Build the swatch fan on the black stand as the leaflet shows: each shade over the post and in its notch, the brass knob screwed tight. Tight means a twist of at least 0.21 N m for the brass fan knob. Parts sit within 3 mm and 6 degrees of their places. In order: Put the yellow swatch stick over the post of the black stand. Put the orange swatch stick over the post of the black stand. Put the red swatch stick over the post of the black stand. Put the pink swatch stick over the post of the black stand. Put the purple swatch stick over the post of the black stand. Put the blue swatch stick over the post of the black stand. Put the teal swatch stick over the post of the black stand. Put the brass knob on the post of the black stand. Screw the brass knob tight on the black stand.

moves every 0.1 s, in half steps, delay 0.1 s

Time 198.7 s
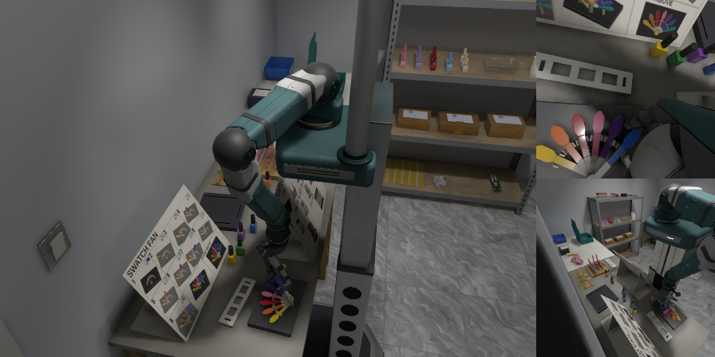C537 R501778481533580450456560567096t515488623i521602625m504607625e476639461

R492502510
R490498517
R487496522
R487488522
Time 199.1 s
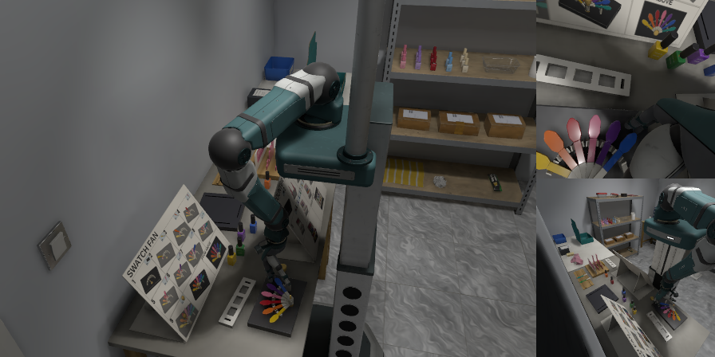C537 R500779483533580450456560567096t515488623i521603625m504607625e472640464

R489478515
R497468503
R504464493
R506476492
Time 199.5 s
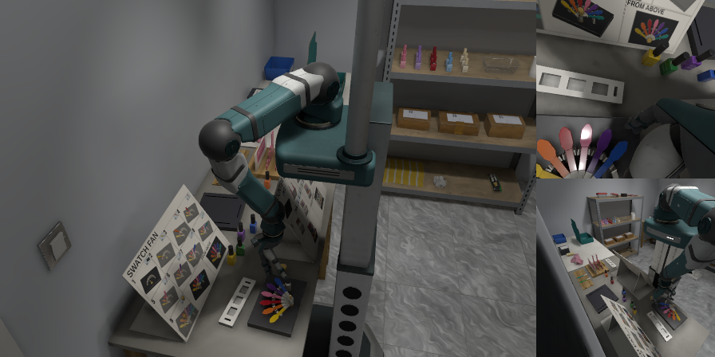C537 R498774486533580449456560567096t515488623i521603625m504607625e467636468

hold
hold
hold
hold
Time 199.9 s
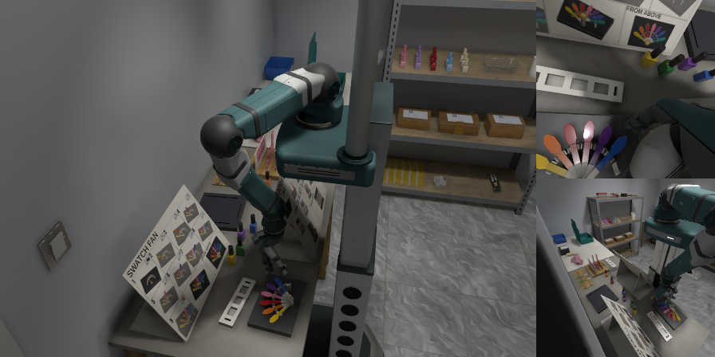C537 R499771485533580450456560567096t515488623i521603625m504607625e469633466

hold
hold
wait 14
Ri499502499m500489501
Ri497502499m500466494
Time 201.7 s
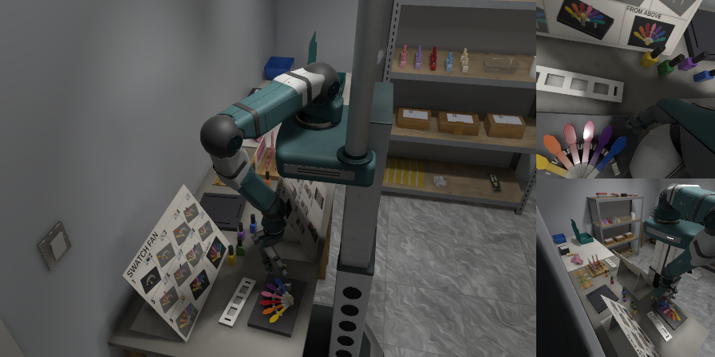C537 R499771485533580450456560567096t515488623i521603625m504607625e469633467

Ri496502499m501446472
Ri496503499m502452457
Rm503474462
hold
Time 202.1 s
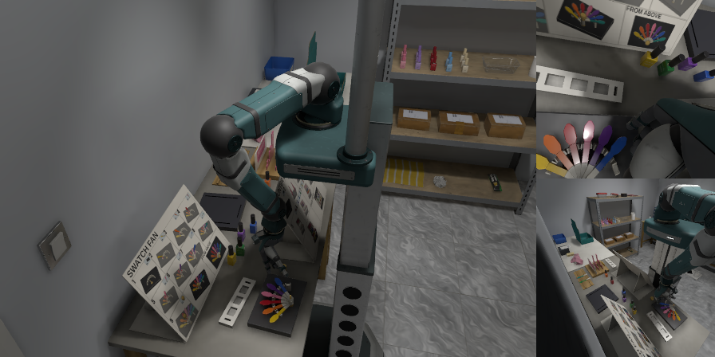C537 R499771485533580450456560567075t515488623i517604624m505552599e469633466

Rm500498493
Rm500499494
hold
Rm500500497
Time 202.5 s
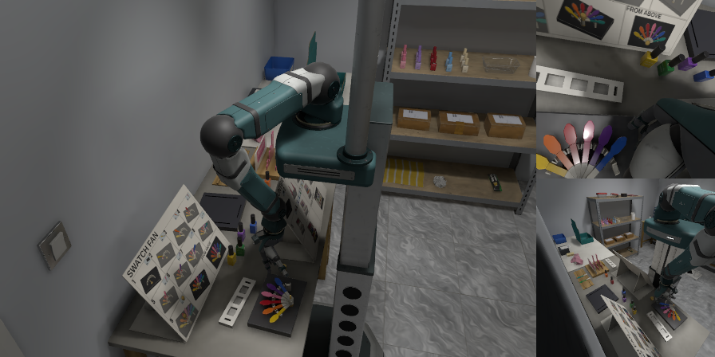C537 R499771485533580450456560567071t515488623i516605624m506544577e469633467

hold
hold
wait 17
R492484510505502495500t500506501i500494501
R483470523508502492500t500517502i500483502
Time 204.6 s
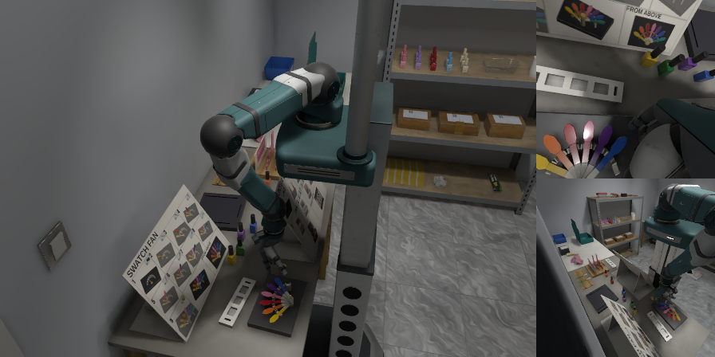C537 R499771486533580450456560567071t515488623i516605624m506544574e469633467

R470472538503504495500t500516501i500484501
R464482549498506499500t500512500i500487500
R461488554497506503500t500511500i500489500
R462492556496506507500t500514500i500488500
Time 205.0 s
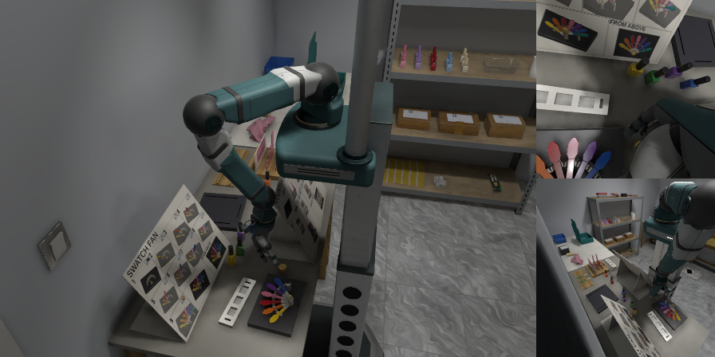C537 R492766494534580450461560570044t515506624i516586625m506544574e458627480

R462494558496506509500t500513500i500488500
R463496560498508509500t500510500i500488500
R461496562498510509500t500509500i500489500
R462494566500510510500t500509500i500495500
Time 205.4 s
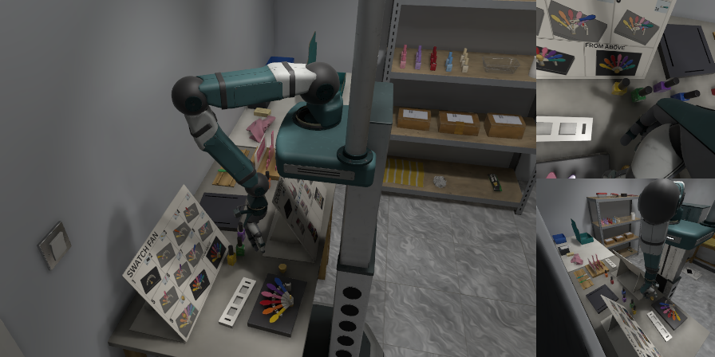C537 R483765507526580446461560570022t515520625i516571626m506544574e447626505

R461492571500510510500t500499500
R462492577502510510500t501509498i501488497m500500499
R462492583505510511500t500503500i500498500m500500501
R462492591505512511500t501511498i501491498m500500499
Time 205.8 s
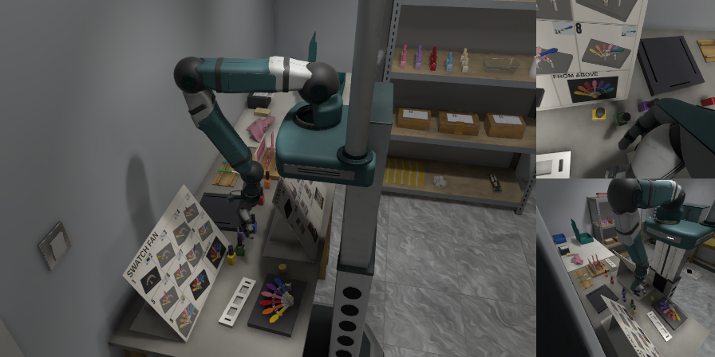C537 R475763522516582446462556574010t516528624i516562624m506544574e444624531

R464492599507514511500t499499500i499504501m500500501
R464494609509514510500
R464494619511514510500t499496501
R468494627511514510500
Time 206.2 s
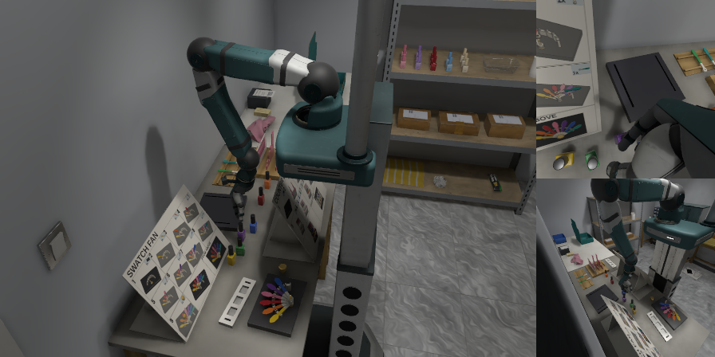C537 R466762544504586449465549580009t515529624i516564625m506544575e450620556

R471496632512516509500
R473498632512516509500m500500499
R477498631512516509500
R480498634512518509500
